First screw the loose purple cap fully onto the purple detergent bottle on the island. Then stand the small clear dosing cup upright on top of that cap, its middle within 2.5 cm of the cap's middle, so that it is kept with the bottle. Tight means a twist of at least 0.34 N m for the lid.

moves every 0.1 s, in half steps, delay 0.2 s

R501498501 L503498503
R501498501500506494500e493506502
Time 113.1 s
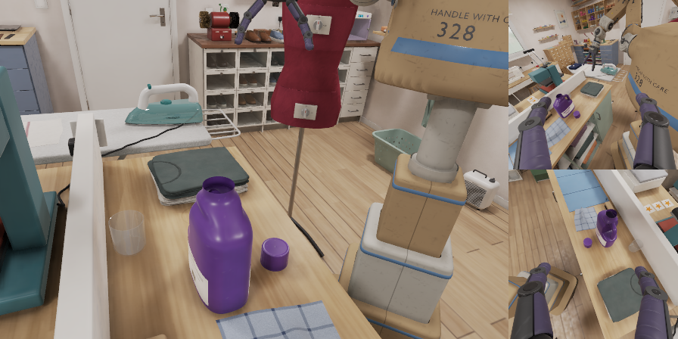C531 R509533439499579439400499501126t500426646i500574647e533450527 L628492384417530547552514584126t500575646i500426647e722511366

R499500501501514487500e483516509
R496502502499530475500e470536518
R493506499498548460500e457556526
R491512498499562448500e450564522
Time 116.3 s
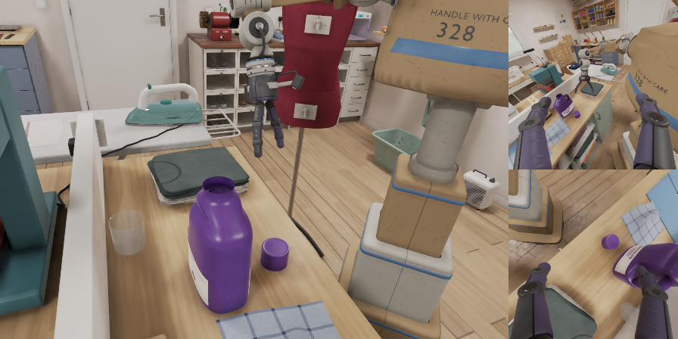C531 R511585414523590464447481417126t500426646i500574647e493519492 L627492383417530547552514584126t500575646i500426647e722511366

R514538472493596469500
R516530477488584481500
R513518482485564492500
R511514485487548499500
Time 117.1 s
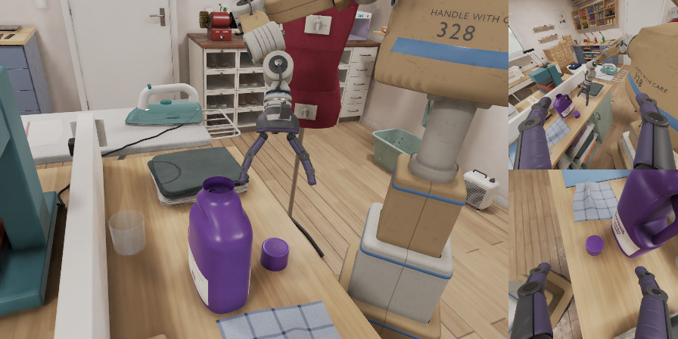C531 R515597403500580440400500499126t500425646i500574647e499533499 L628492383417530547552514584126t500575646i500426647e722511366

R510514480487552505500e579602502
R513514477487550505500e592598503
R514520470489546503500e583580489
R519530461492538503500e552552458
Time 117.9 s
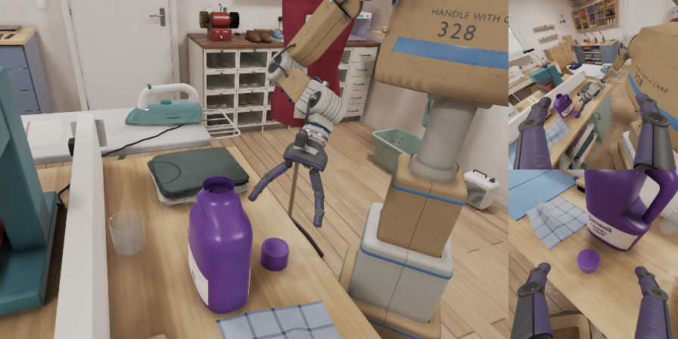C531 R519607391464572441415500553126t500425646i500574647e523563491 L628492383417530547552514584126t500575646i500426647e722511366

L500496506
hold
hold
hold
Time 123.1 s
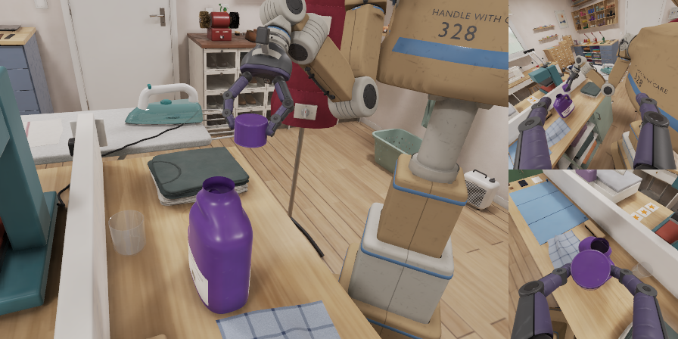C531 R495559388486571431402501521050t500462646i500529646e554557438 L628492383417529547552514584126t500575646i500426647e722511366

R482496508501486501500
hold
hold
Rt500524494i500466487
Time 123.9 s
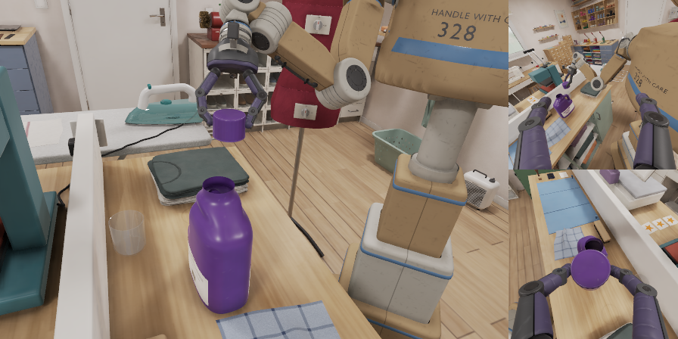C531 R488559389497571430400500504050t500462646i500529646e547552435 L628492384417529547552514584126t500575646i500426647e722511366

R495504422
R497506435499496501500
R498506455
R499502475
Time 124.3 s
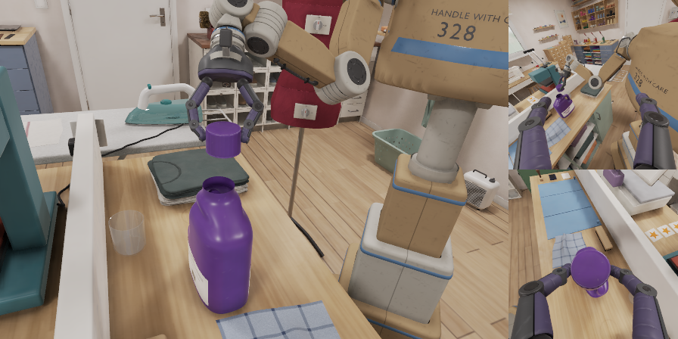C531 R487560373500571430400500500050t500462646i500529646e545547431 L628492383417529547552514584126t500575646i500426647e722511366

R499502489497498500500
R500508497497492500500
R500514500500484500500
R499512501500478500500
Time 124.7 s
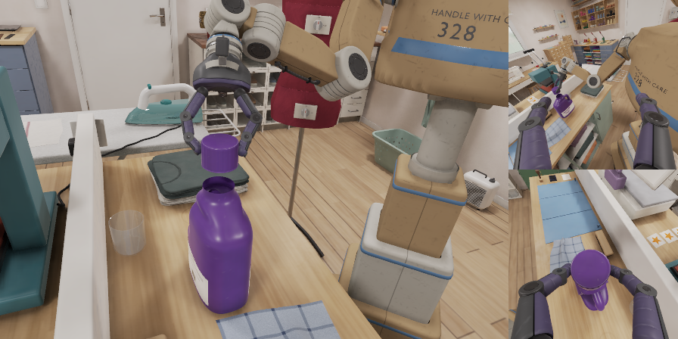C531 R487562368502571429400500497050t500462646i500529646e545545430 L628492384417529547552514584126t500575646i500426647e722511366

R497508503500472500500
R494506503500468500500
R493506502500464500500
R493500499500464500500
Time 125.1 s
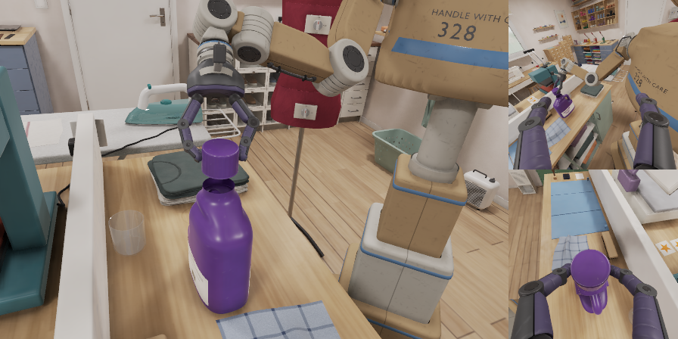C531 R487564367514571431402499480050t500462646i500529646e539541429 L628492383417529547552514584126t500575646i500426647e722511366

R494498500500464500500
R497498500500464500500
R497500500500466500500
R499502501499474499500i500467487
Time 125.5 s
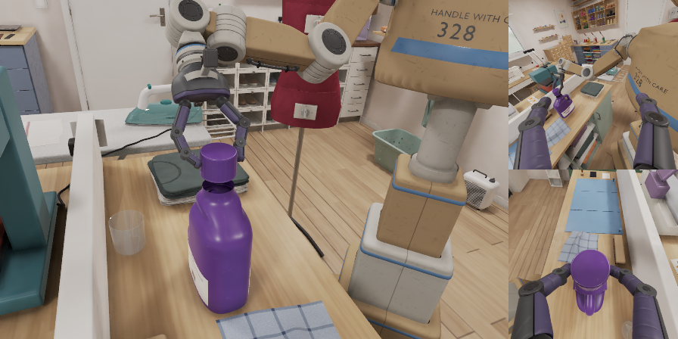C531 R486565367532571437411500455050t500462646i500529646e528533430 L628492384417529547552514584126t500575646i500426647e722511366

R500502503497482500500
hold
hold
hold
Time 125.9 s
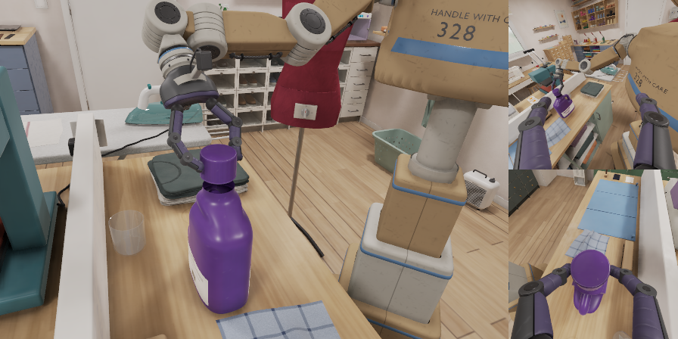C531 R486566367543571443420500440050t500462646i500529646e521528432 L627492383417530547552514584126t500575646i500426647e722511366

hold
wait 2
R504496504
hold
hold
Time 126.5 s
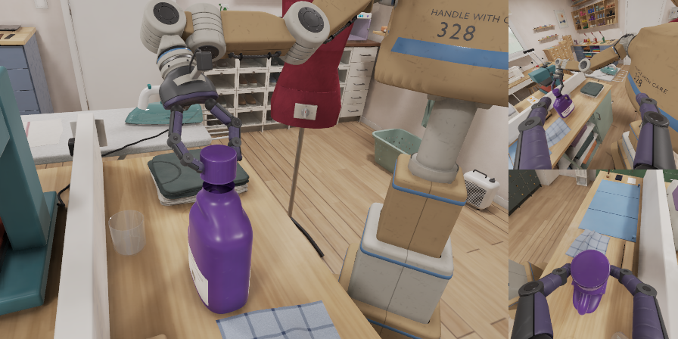C531 R486566367542571443420500440050t500462646i500529646e522528432 L628492384417530547552514584126t500575646i500426647e722511366

R504504504
R503514506
R503520506
R502522504
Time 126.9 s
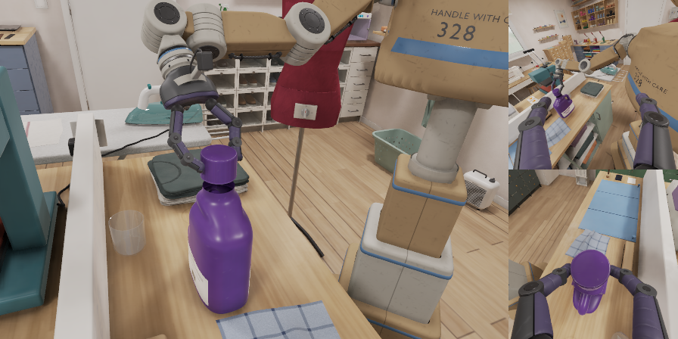C531 R486567367542571443420500440050t500462646i500529646e522529432 L628492384417530547552514584126t500575646i500426647e722511366

R503520503
R503516503
R502510504
R503510503501502501500
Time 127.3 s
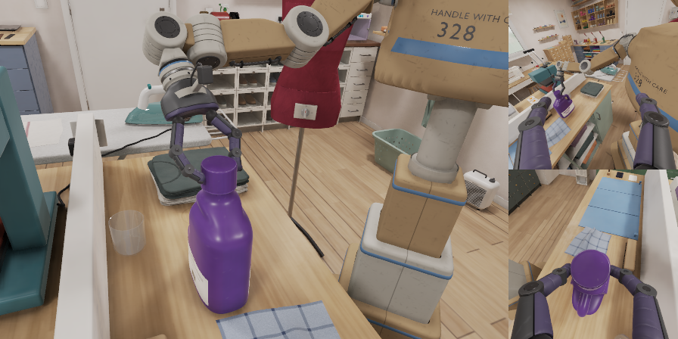C531 R486572367542570443420500440050t500462646i500529646e521530433 L628492384417530547552514584126t500575646i500426647e722511366

R503510503503510500500
R504510504501520499500
R506510505500538500500
R507510507500552500500
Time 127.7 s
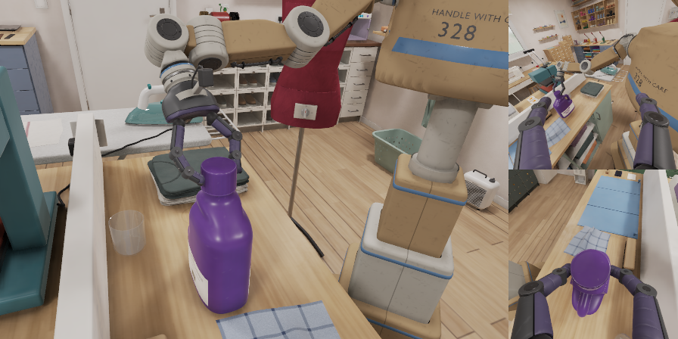C531 R486572367540571442417500444050t500462646i500529646e524532432 L628492384417529547552514584126t500575646i500426647e722511366

R507510507500560500500i500466487
R507510507501562499500
R509510505501564499500
R507510504501564499500
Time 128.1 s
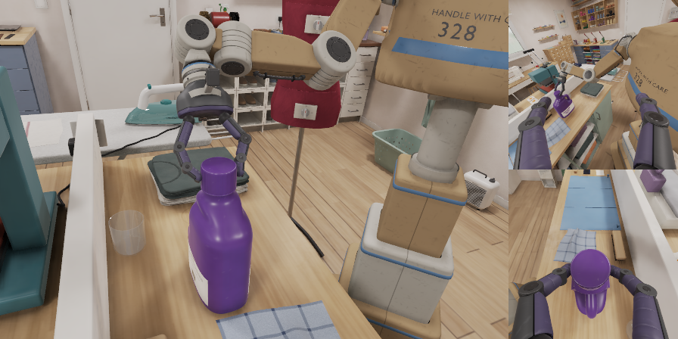C531 R486572368516570431403499477050t500462646i500529646e542544430 L628492383417529547552514584126t500575646i500426647e722511366

R506510505501564499500
R506510505500564500500
R506510503500562500500
R507508501501562499500
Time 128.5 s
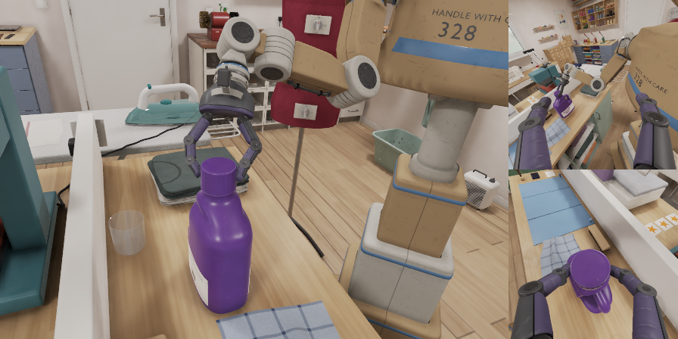C531 R486572368483571431403500523050t500462646i500529646e554555437 L628492383417529547552514584126t500575646i500426647e722511366

R508508500501564499500
R508510500500562500500
R510510498501562499500e416460491
R510512498503562497500e427434461
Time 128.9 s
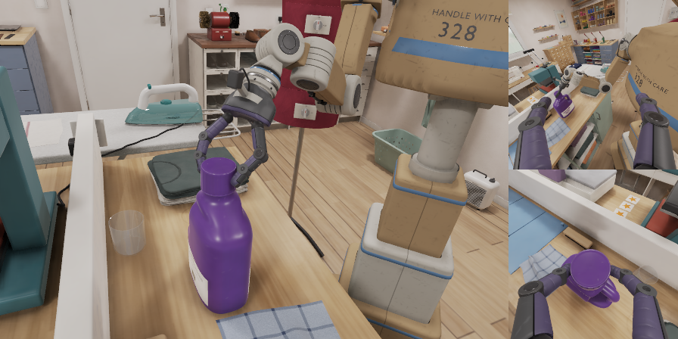C531 R487572368455570445422500563050t500462645i500529646e542560447 L628492384417529547552514584126t500575646i500426647e722511365

R508510500503562497500e440420448
R507510501501560499500e466424445
R503510503501560499500i500463486e504436442
R503508503501562499500e537450439
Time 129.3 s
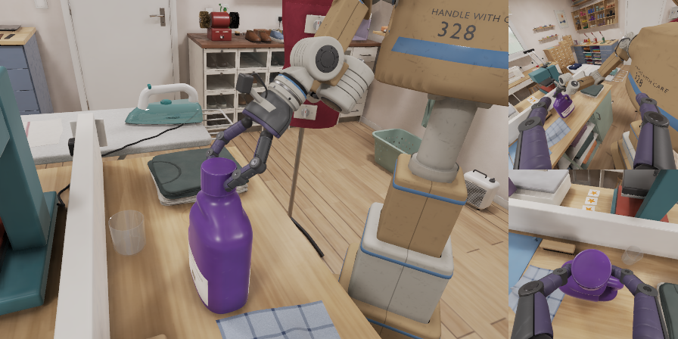C531 R488572368436570469457500590050t500464645i500530646e528544438 L628492384417529547552514584126t500575646i500426647e722511366

R501508501500564497500e566460436
R501508501500560497500
R502508504500548497500
R502508507500534497500
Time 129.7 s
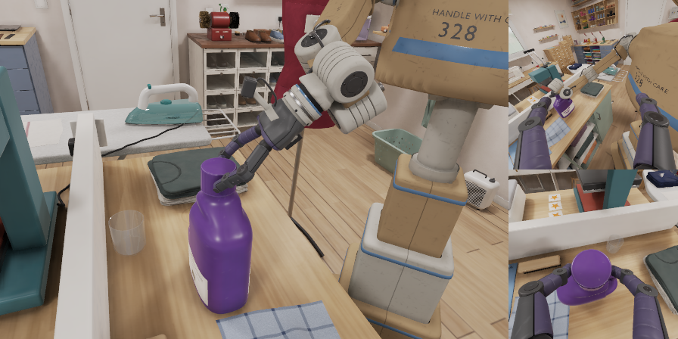C531 R488572368428570500500501600050t500464645i500530646e540534424 L628492383417529547552514584126t500575646i500426647e722511365

R502508507500518497500
hold
Rt500525494i500463486
hold
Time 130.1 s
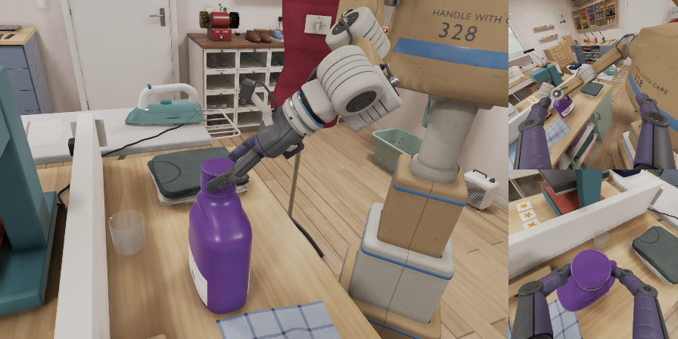C531 R488572367430570515521500598050t500463645i500530646e547527419 L628492383417529547552514584126t500575646i500426647e721511365

Rt500521495i500468489
R502506510t500509499i500486497
R502502510t500499500i500501500
R500498508t500498500i500503500
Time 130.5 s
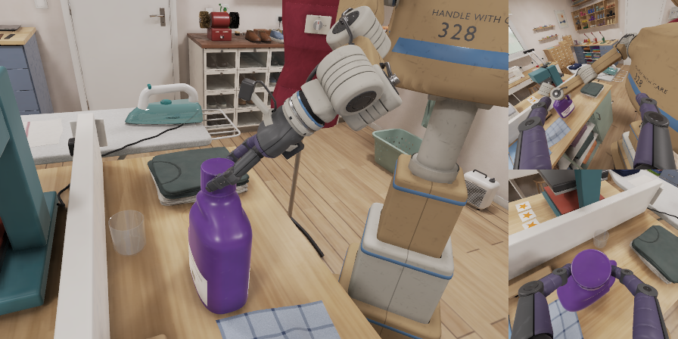C531 R488572367430570514521501598051t500463645i500530646e547527419 L628492383417529547552514584126t500575646i500426647e722511365

R500496508t500496500i500505500
R500494506500488500500t500490500i500515500
R502494504500472500500t500489500i500513500
R499494507500450500500t500496500i500509500e440552545
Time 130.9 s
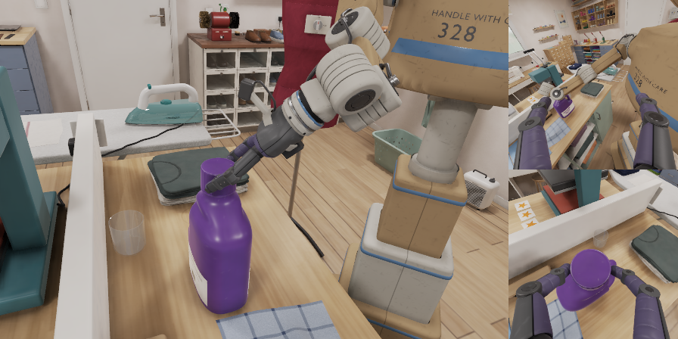C531 R489572367430571513518500598063t500457645i500536646e546528420 L628492383417529547552514584126t500575646i500426647e722511366

R498496511500430500500t500502500
R499502516500422500500t500504501
R499502516501426499500e434574599
R499496513501428499500e482592600
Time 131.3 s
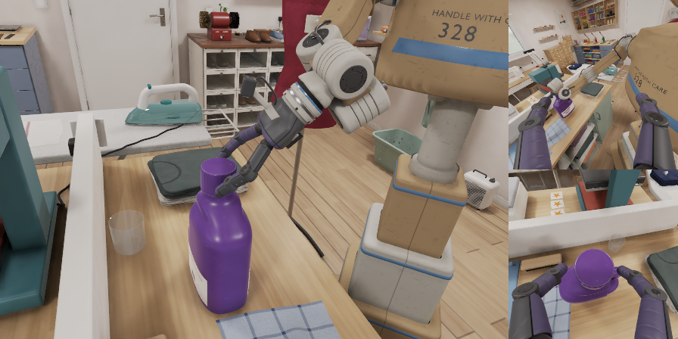C531 R489573367432571481473500596075t500454646i500545646e529540433 L628492383417529547552514584126t500575646i500426647e722511366

R498488509497432500500e540600580
R493488507496436502500
R490494508497438503500
R488498510497436503500
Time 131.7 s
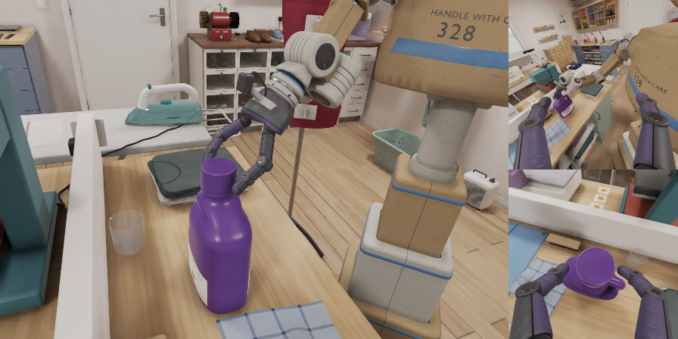C531 R489571367450572451430500572074t500455646i500545646e533558450 L628492384417530547552514584126t500575646i500426647e722511366

R488502510499436501500
R492504509499434501500
R493504507500426500500
R492502503500412500500
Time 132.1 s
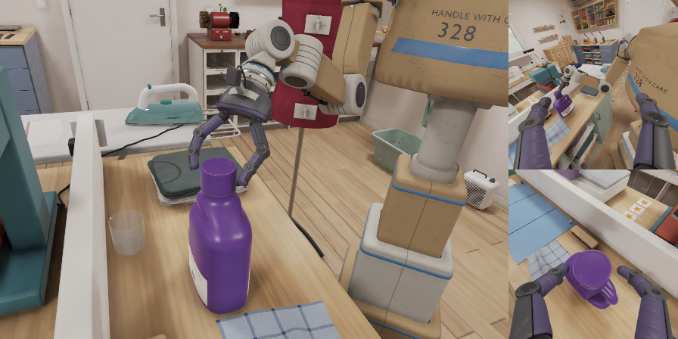C531 R487572368477571433405500532074t500455646i500545646e554558439 L628492383417529547552514584126t500575646i500426647e722511366

R490498502499406499500
R489496501499408499500
R490494505500426500500
R495494506500448500500
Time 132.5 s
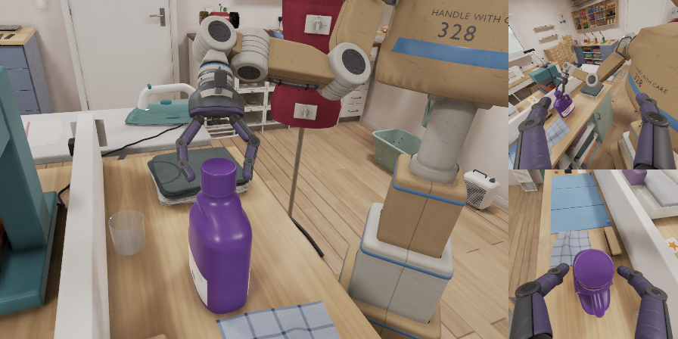C531 R487573367523571433405500468074t500455646i500545646e537541429 L628492383417529547552514584126t500575646i500426647e722511366

R499496507500472500500
R502496504
hold
hold
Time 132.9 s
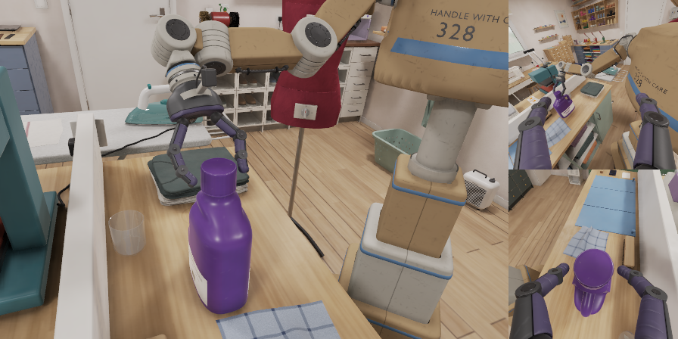C531 R487572368539571441416500445074t500455646i500545646e526534432 L628492384417530547552514584126t500575646i500426647e722511366

hold
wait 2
R499498504
hold
hold
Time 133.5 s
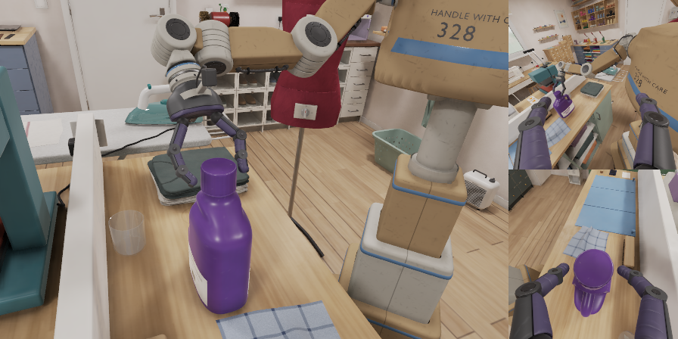C531 R487572368538571441416500446074t500455646i500545646e526534432 L628492384417530547552514584126t500575646i500426647e722511366

hold
R503496503500498500500t500508500i500490501
R503494503500494500500t500510500i500487501
R502494504500492500500t500511500i500488500
R502496504500494500500t500503499i500495499
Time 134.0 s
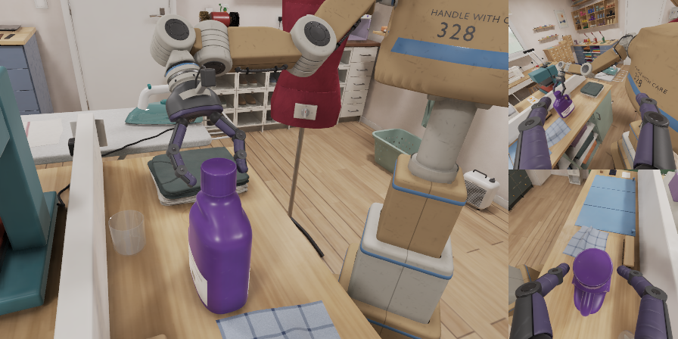C531 R486572368539571441417500445065t500459646i500541647e525533432 L628492384417530547552514584126t500575646i500426647e722511366

R500496503500496500500t500513497i500482495
R501496501500496500500t500524493i500466488
Rt500531490i500458483
R502496504499496501500
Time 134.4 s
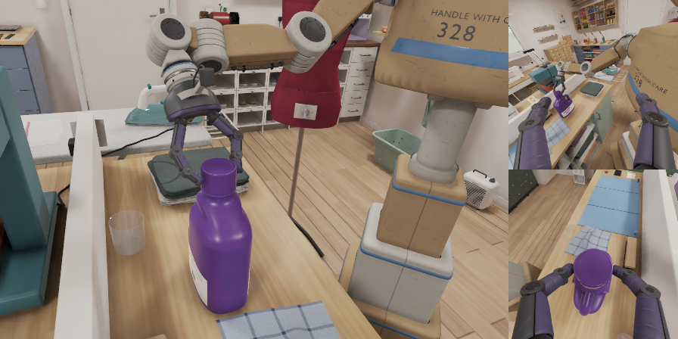C531 R486572368542571443419500441052t500465646i500533646e522531433 L628492383417529547552514584126t500575646i500426647e722511366

R502498504t500531490i500459484
Rt500530490
R502502504t500529491i500460485
R502506504500502500500
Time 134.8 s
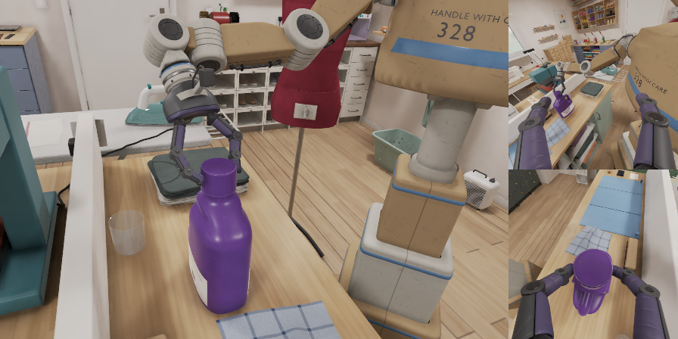C531 R486572368542571444420500440050t500466646i500533646e522531433 L628492384417530547552514584126t500575646i500426647e722511366

R503508506500510500500t500528491i500461485
R503510506500522500500i500462486
R506510505500538500500
R506510505501552499500
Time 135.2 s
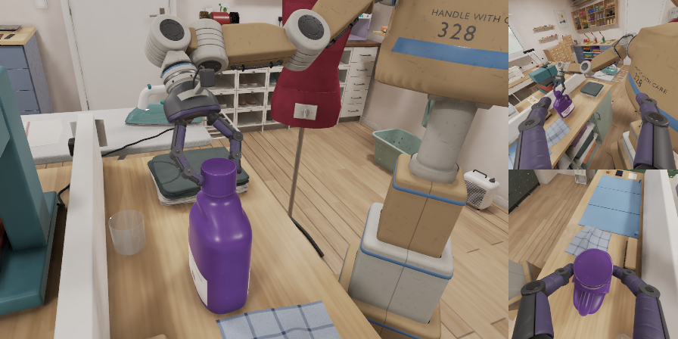C531 R486572368539571441417500444050t500466645i500533646e526534432 L628492384417529547552514584126t500575646i500426647e722511366

R507510507501562499500t500527492
R506510505500562500500
R506512505500562500500
R506512505501564499500
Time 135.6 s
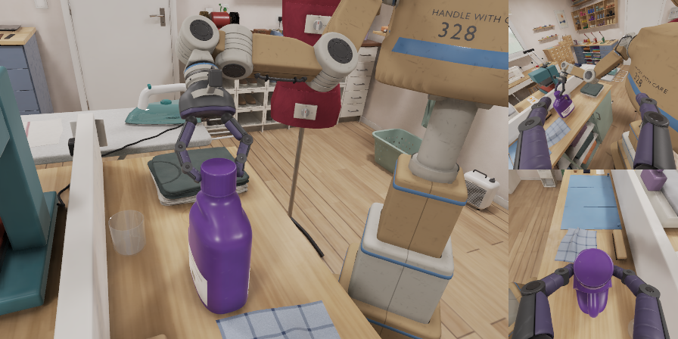C531 R487572368515571431402500478050t500466645i500533646e544545430 L628492383417529547552514584126t500575646i500426647e722511366

R504510504501564499500
R504510504501566499500
R503510503500564500500e496558567
R504508501499566499500
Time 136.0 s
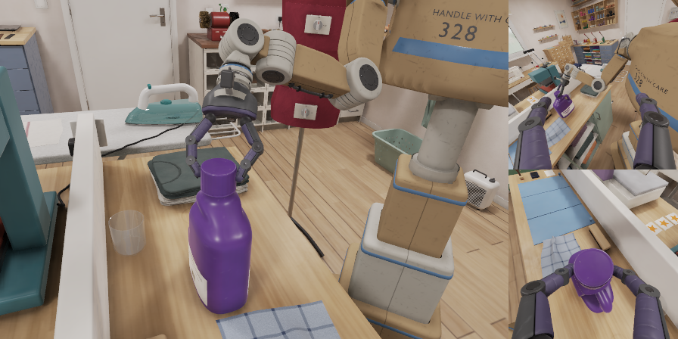C531 R487572368483571431403500523050t500466645i500533646e554557438 L628492383417529547552514584126t500575646i500426647e722511365

R507508498499564499500
R508510500501562499500
R508512500501564499500
R507514498501564499500t500527492i500460485e433426452
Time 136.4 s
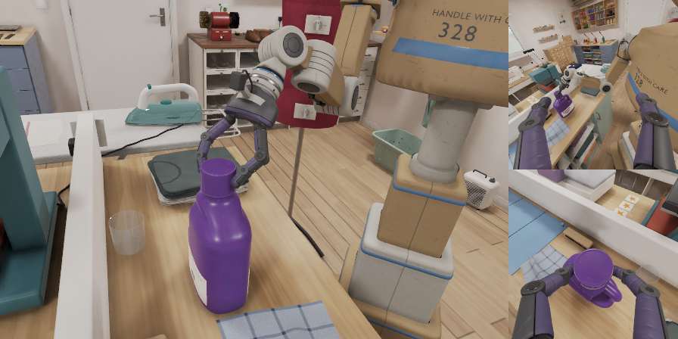C531 R488572368455570445423500564050t500467645i500533646e540561448 L628492384417529547552514584126t500575646i500426647e722511365

R506516500503560497500e469424436
R503516503503558497500e494432435
R502518504503548497500e516452447
R500518506503542497500e529468456
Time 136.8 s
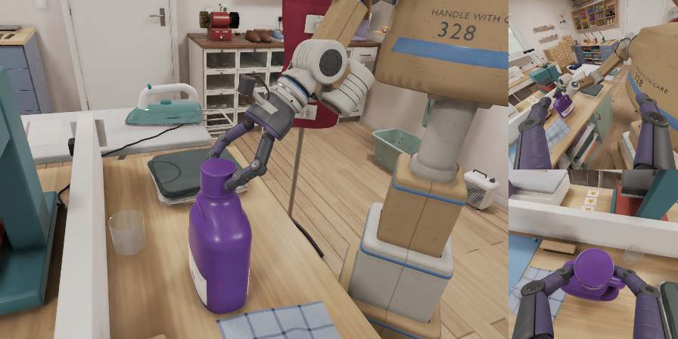C531 R489573367435570469457500590050t500467645i500534646e530545437 L628492384417529547552514584126t500575646i500426647e722511366

R500518506503536497500e534478466
R500518506501534496500e535484470
R500518506500532497500e537484471
R500518506500532497500e542480468
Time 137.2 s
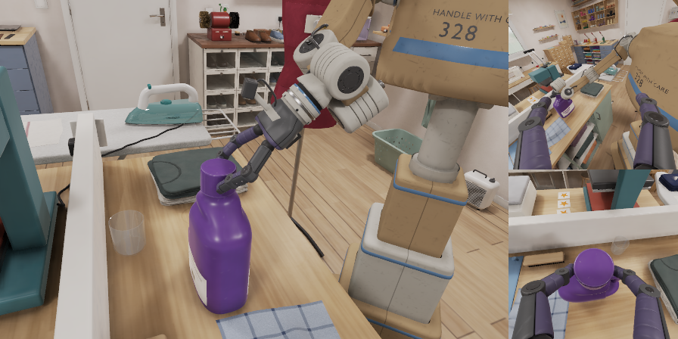C531 R489573367429570489485500599050t500467645i500534646e535538429 L628492383417529547552514584126t500575646i500426647e721511365

R499516507501534496500e549472467
R499516507501534496500e549466467
R499518507501532499500
R500518508501526499500
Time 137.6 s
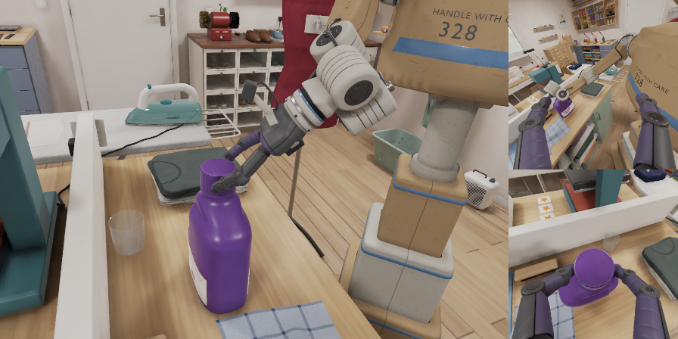C531 R488573367429570504506500600050t500468645i500534646e544532422 L628492384417529547552514584126t500575646i500426647e721511365

R501518511500516497500
hold
hold
R501518511500506497500
